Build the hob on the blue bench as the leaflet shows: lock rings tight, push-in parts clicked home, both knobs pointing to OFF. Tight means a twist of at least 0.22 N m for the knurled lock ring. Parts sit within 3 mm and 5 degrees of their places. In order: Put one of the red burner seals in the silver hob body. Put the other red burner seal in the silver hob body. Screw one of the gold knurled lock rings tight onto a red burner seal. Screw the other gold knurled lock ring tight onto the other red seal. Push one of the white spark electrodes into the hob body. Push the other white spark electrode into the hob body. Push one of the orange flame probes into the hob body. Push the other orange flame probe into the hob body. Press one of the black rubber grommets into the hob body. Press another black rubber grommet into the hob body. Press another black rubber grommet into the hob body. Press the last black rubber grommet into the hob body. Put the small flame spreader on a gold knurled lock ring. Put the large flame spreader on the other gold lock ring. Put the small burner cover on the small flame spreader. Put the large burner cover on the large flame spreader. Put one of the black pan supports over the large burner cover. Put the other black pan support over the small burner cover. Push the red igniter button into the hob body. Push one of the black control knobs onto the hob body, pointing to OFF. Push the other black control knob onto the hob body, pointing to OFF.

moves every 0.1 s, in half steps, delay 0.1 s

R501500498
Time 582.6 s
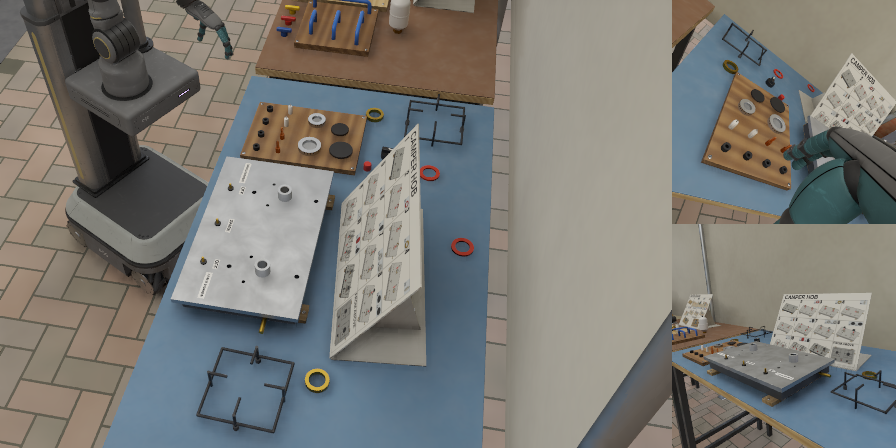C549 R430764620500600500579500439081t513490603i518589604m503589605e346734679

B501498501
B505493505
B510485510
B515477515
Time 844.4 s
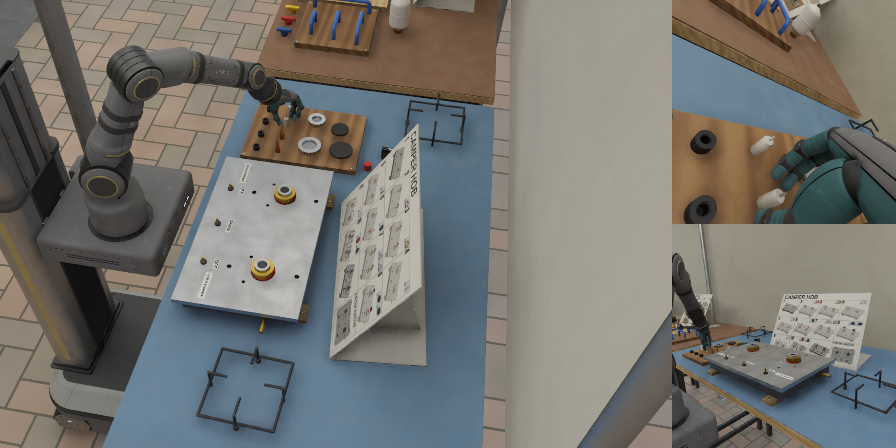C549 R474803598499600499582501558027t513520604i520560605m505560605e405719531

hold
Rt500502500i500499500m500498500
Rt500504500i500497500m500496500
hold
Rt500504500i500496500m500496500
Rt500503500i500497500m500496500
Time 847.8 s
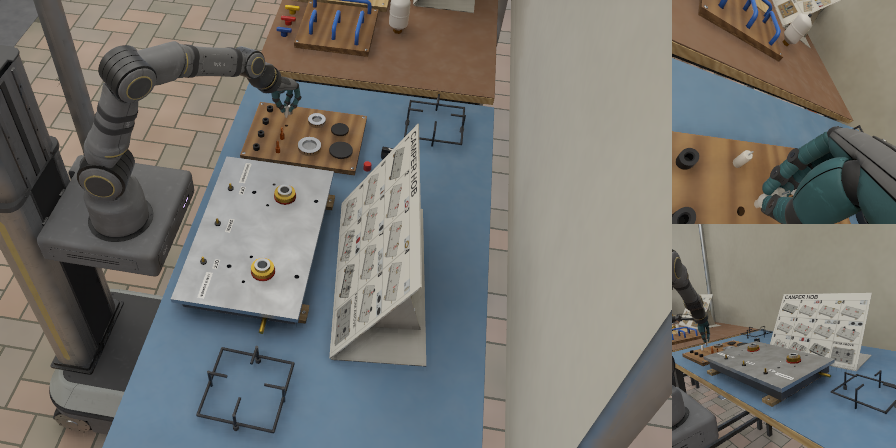C549 R474793597499600500582501558001t513532604i520542604m506549605e402717530

hold
hold
R500488497
R501474493501502498500
R501452480
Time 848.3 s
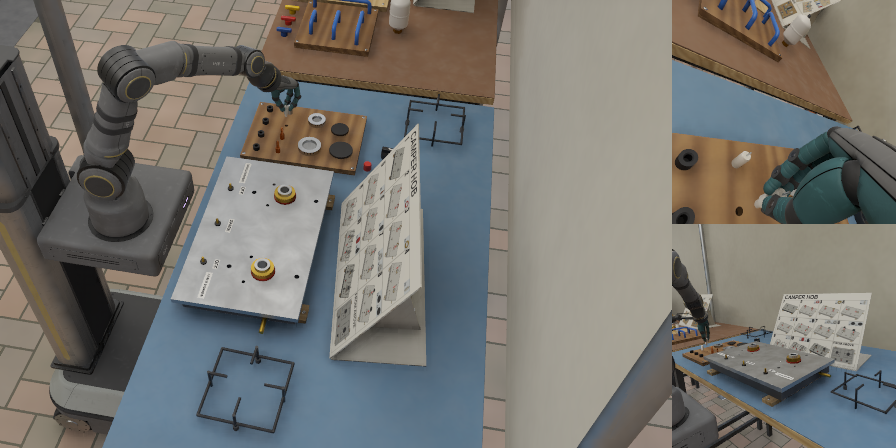C549 R474792597499600499582501558002t513532604i519543604m506549605e400717529

R502442463
R499444438502500501500
R497458415
R494472400t501517493i499495498m499488494
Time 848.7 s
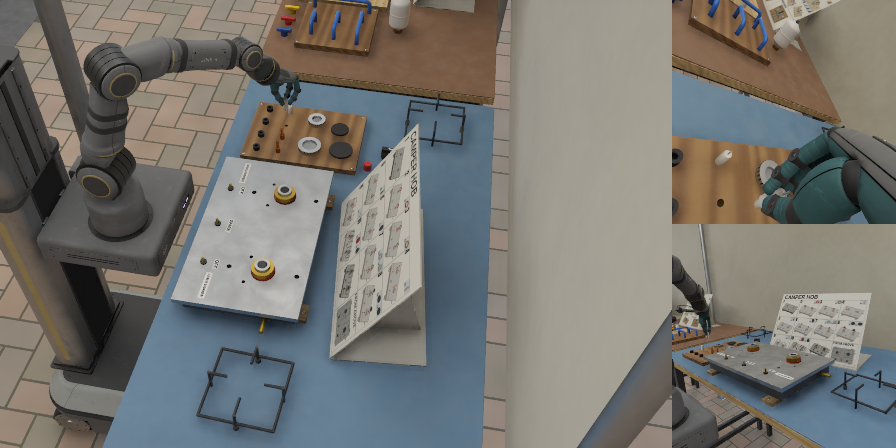C549 R474782590500600500582500557002t513532604i519543604m506549605e390714529

R491480397t501520491i499494497m499487493
R488488395t501522490i498493497m498486492
R487492393i498494497m498485492
R487498393i498493498
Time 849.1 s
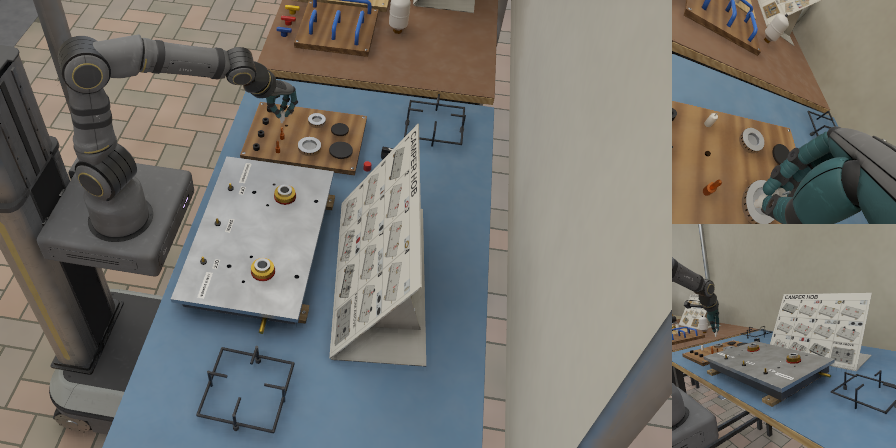C549 R472779568500600501582500557000t513536602i519541603m500548605e378714533

R488500392t502519490i498492496m504488494
R488502392
R488502392
R488502392
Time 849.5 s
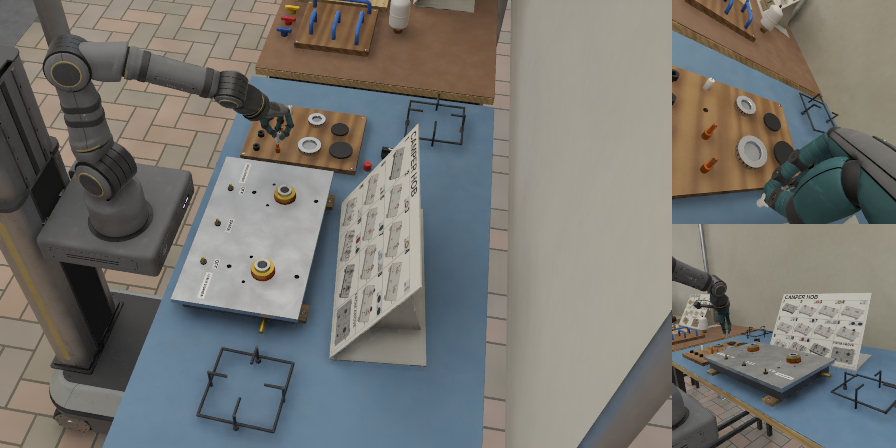C549 R470779551500600501582499557000t514538602i518542604m502550606e373714533

R489500390
R489498390
R489498390
R488498392t502514493i499492496
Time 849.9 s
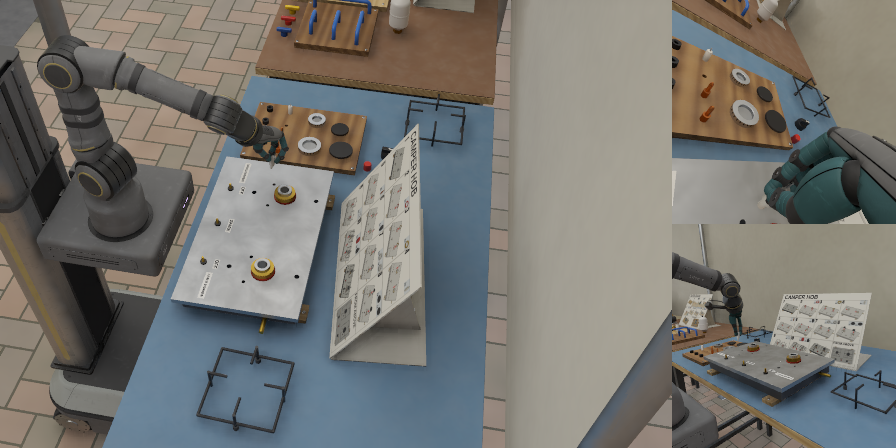C549 R467779532500600501582500557000t514538601i518542604m502551606e374714531

R489500393t502517492i499491496m502484493
R487500393t501511496i499494498m503488495
R485500392t501512494i499493497m503488494
R485500392t500511494i498493497m502489494
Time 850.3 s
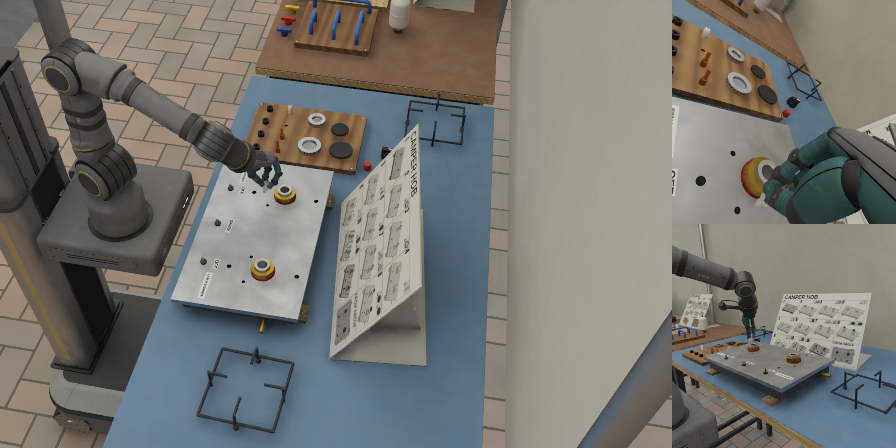C549 R465779512500600501582500557000t515537602i519542604m503550606e378714528

R485502395t500510495i498495498
R487508396t500513494i498495498m499485493
R487516402t500515493i498494497
R490532411t501518491i498492496m501485492
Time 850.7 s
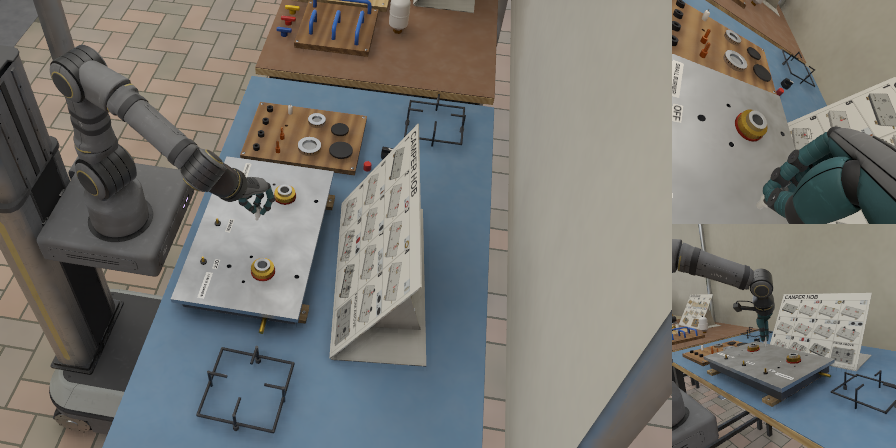C549 R462780493500600501582500557000t515538602i519541604m503550606e384714521

R491544426
R494546451m502485493
R496538476i498491496
R499522494t500513493i498493496m501486493
